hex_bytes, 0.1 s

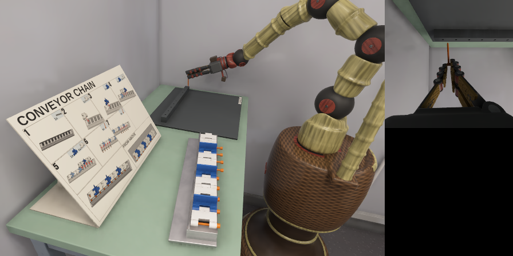R 12 363 1201, -89 41 19, -19 4 -98, 8. Camera 485, 3 51 86, 100 -6 0

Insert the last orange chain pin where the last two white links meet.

8228FB78975C85A728FF7
